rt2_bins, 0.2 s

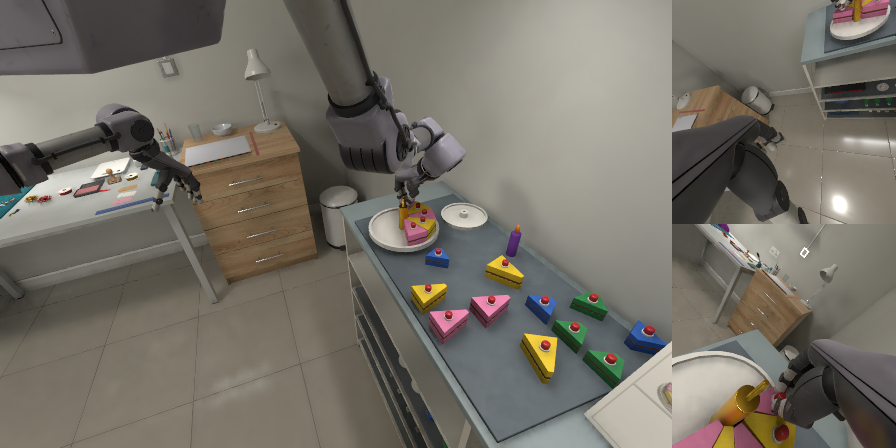R 542 -183 89, 10 6 -99, 51 85 10, 5, tips 16 37 124, 21 58 125, 5 56 125, -12 43 55, -28 40 51. L 167 305 212, -33 4 -94, -94 5 34, 96, tips 15 12 123, 26 -105 124, 5 -106 125, -16 -106 122, -40 -102 103. Base. Camera -237 -426 604, 68 44 -58, 47 -88 -11

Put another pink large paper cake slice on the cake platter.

0 129 127 130 128 128 129 255 128 128 128 128 128 128 128 128 128 128 128 128 128 128 128 128 128 128 128 128 128 0 128 128 128 128 128 128 128 128 128 128 128 128 128 128 128 128 128 128
